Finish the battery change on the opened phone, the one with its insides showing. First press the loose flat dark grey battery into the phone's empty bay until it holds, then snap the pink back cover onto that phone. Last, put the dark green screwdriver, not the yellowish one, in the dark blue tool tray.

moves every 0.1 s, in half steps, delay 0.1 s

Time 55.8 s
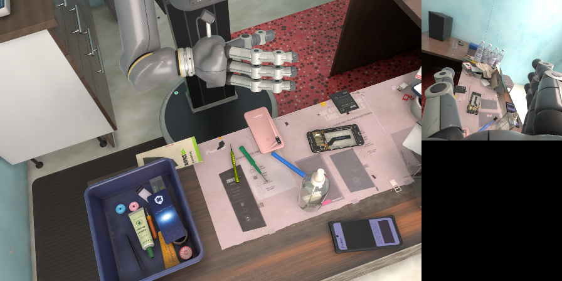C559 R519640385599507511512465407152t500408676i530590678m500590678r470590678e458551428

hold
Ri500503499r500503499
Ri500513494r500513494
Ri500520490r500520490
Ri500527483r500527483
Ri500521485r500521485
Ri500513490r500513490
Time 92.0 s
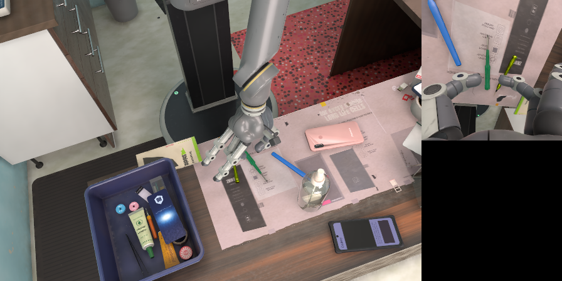C559 R503722367492598479414483451030t500469657i530622659m500523660r470625657e524568428

Rt500504500i500502498m500497499r500499501
Ri500503497m500500501r500501500
R497508503t500502499i500502498m500496499r500499501
R495522510t500501500i500504496m500501500r500499500
R495532510i500505496r500500499
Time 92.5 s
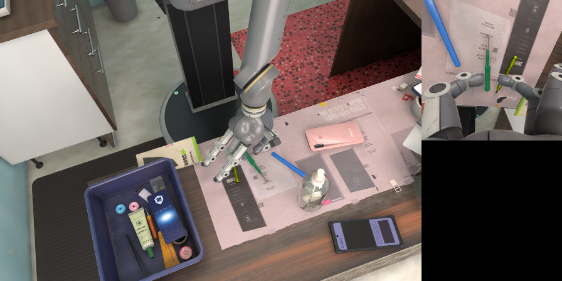C559 R503723367492597479415482451023t500474658i530621660m500521660r470625657e524568427

R497532508r500503497
R500528504i500503497r500503497
R501522502
R500516500
Rr500503497
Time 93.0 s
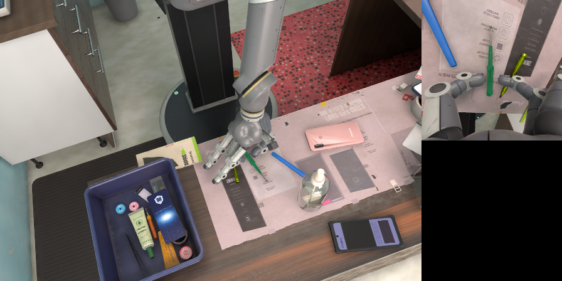C559 R503731369492597479415482451024t500475658i530625657m500522660r470619662e519572420

Rr500503497
Rt500504501m500495500r500506494
hold
Rm500495500
Rt500503501m500495500
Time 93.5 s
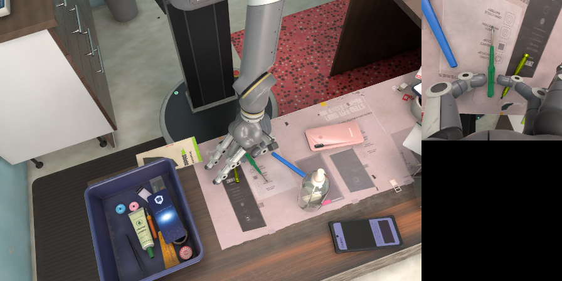C559 R503731369492597479414483451017t500478657i530625656m500519660r470618663e518572420

Rt500503501m500495500
Rt500503501m500495500
Rt500503501m500495500
Rt500503501m500495500
Rt500500499i500499501m500498499r500505495
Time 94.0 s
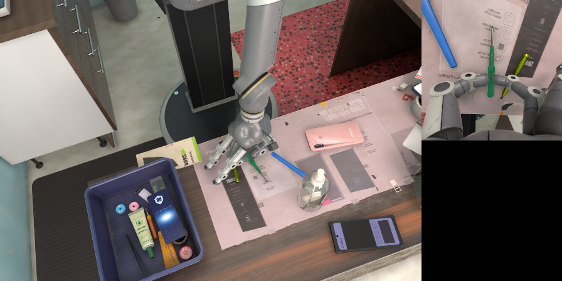C559 R503731369492597479414483451007t500482657i530625656m500512661r470619662e518572420

Rt500501499i500495505m500496497r500503497
Ri500493506r500501499
Rt500503499m500495497r500501499
Ri500496503m500495498r500501499
Ri500495503
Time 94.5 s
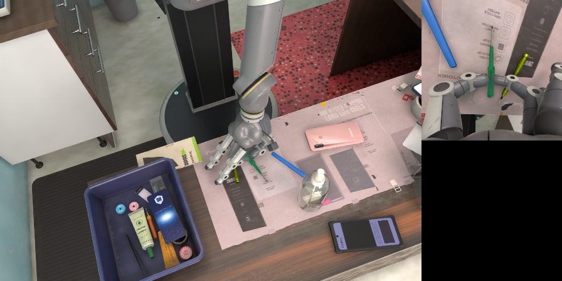C559 R503731369492597479414482451006t500482657i530618662m500512660r470616665e518572420

R500498500i500495504
R500488500
R500468500
R498444501t500504499i500498501m500494497r500502498
R500446500i500498501m500493497r500501499
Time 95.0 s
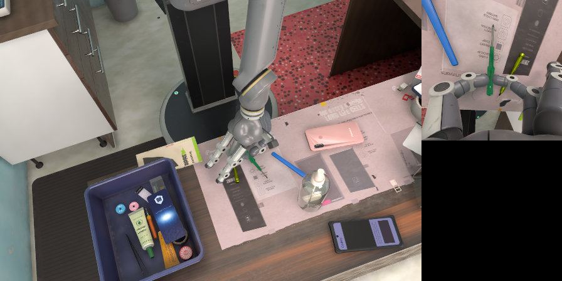C559 R503726369492597479415482451005t500482657i530613666m500511660r470614666e519570422

R500474500t500505498i500495503m500493496r500499500
Rt500506498i500493505m500491496
Rt500506497i500492505m500491495r500501500
Rt500504498i500493504m500494497r500501499
R500486500i500496502
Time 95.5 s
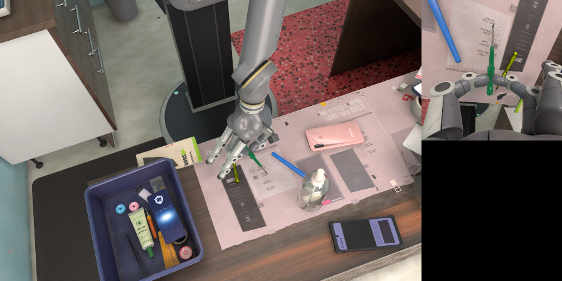C559 R503721369492597479415482451004t500483658i530605672m500511660r470609670e523566428

R500460500i500496502r500498501
R479444491500494500500i500496502r500496502
R447444474500482500500r500495503
R421458456497472499500t500505498i500497501m500492496r500495503e420466476
R412474451497468499500t500505497i500497501m500491495r500495503e418482465
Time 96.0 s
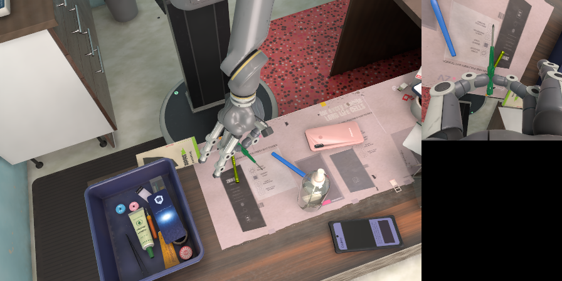C559 R495710365494597477419482444005t500483658i530599675m500511660r470604672e519560432

R413486454497468499500t500506497i500497501m500490495e412490461
R413488454496468500500t500507496m500489493r500497501
R408486450496468500500m500488493
R402486448494466500500r500498501
R400486447494464500500i500499501r500496502
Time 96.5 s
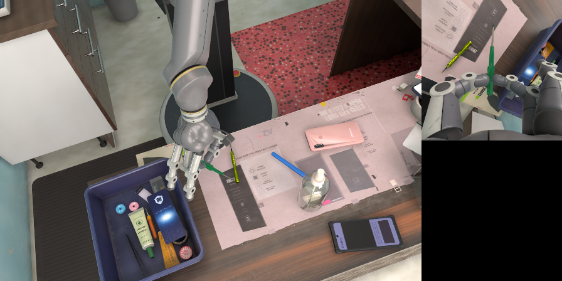C559 R471705352502596474441480422004t500483658i530596676m500511661r470599674e494557422

R397486446492462501500
R396486444492462501500
R395484444490464502500
R396486444490464502500
R397488446490464502500e420534486
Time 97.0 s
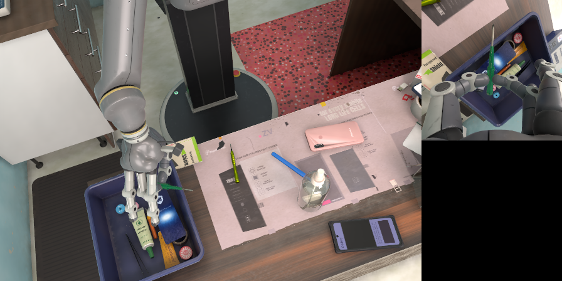C559 R443702336510594469473473408004t500483658i530595677m500511661r470596676e466561416

R403494450488466502500
R432512464490476502500
R462532480494490502500
R490530491498496501500
hold
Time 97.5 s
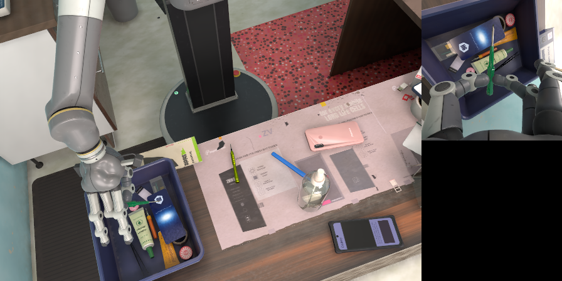C559 R424705326516593466494467406004t500483658i530595677m500511661r470596676e449571412

R501500502m500489494r500499500
R501498502498502501500t500505497i500499500m500493496
Rt500504498i500500499m500494497
Ri500502499r500502499
R500502500
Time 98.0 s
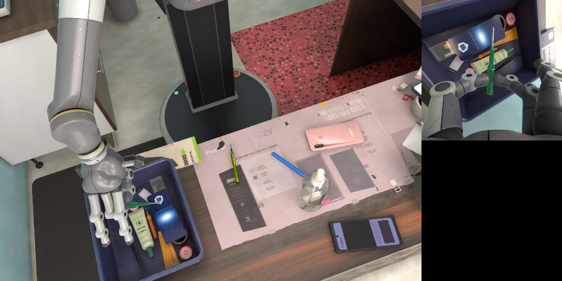C559 R424705326516592465494466406004t500483658i530594676m500511661r470594676e448572412

R499518498i500503499r500502499
R499538496
R499554496
R497560499
R497558499m500493496
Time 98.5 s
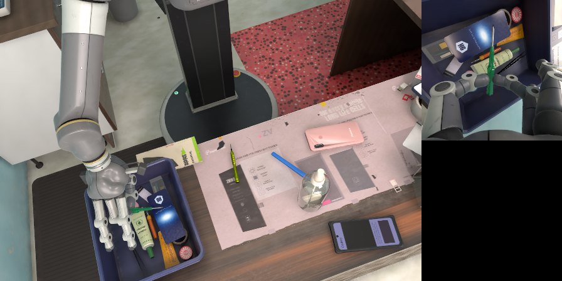C559 R424713326516592466494466406004t500483658i530597675m500511661r470597675e446577409

R497552499t500505497i500499500m500492496r500499500
R500542500t500506497i500498501m500491495
R502530499t500504498i500498501m500494497r500498501
R501516502r500500501
Ri500501500r500501500
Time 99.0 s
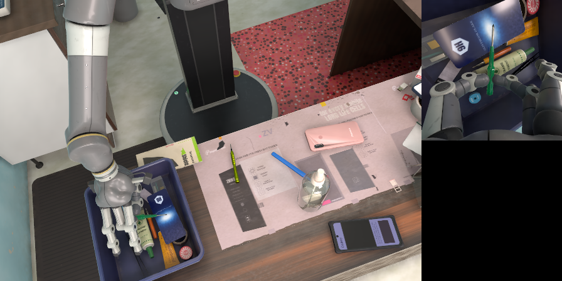C559 R424726325516592465494466406004t500483658i530595676m500511661r470595676e442586406

Ri500502499
R500500500r500501499
hold
hold
hold
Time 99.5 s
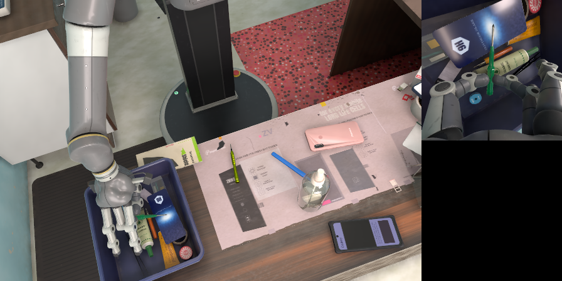C559 R424727326516592465494466406004t500483658i530597675m500511661r470597675e441587406

Rt500503498m500495497r500501500
Rt500501499m500498499
Rt500499500m500501500r500499500
Rt500498500m500502500r500499500
Rt500497500m500503500
Rt500495500m500505500
Rt500492500i500511494m500510500r500512494
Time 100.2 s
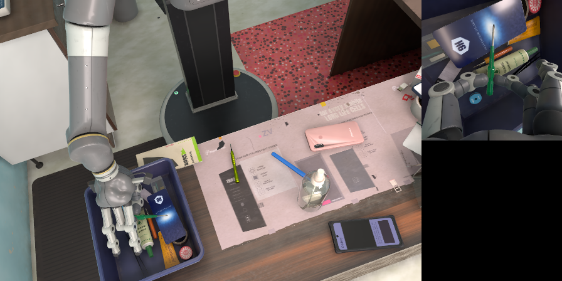C559 R424726326516592465494466406009t500481658i530597675m500513661r470596675e441587406

Rt500495500i500517490r500516491
Ri500516490r500516490
Ri500515490r500515489
Ri500511491m500501499r500512491
Ri500508494r500508494
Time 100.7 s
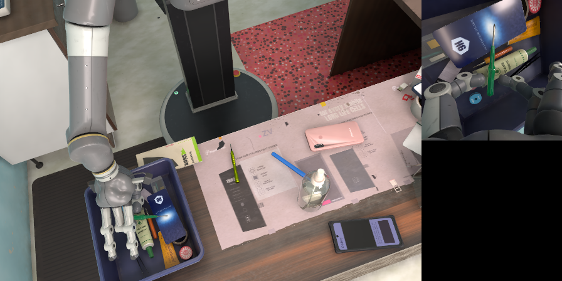C559 R424727326516592465494466406024t500475658i530619662m500522661r470618662e441587406

R500498500i500504497r500505496
R500480500
R500456500
R501424502
R502400506499500503500t500498500m500503500e536430527
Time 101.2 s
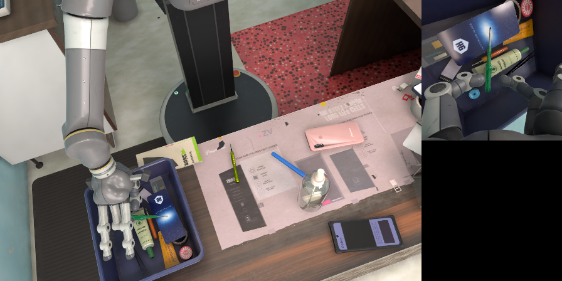C559 R424720326516592465494466406025t500475658i530624657m500523660r470624657e442583407

R509398524493502509500t500489501m500511500
R518412547483506517500t500486506m500519512
R519430555482506520500t500480515m500518516
R512458542487504516500t500474516m500524514
R509484524491502510500t500472511m500525507e480474536
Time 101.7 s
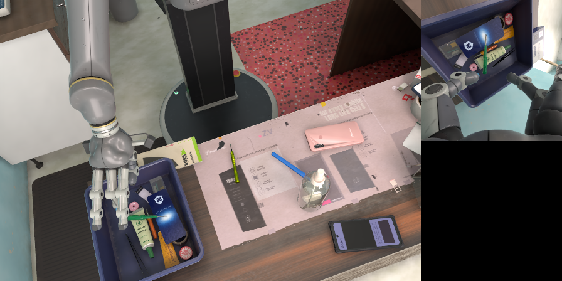C559 R427696335503589454496454411063t500457668i530625657m500544673r470624657e447559422

R507496519494502507500e465488531
R509492522494502507500
R508492525494502507500m500503500
R506490521492500507500t500498499e426506546
R507490519492500507500e429508545
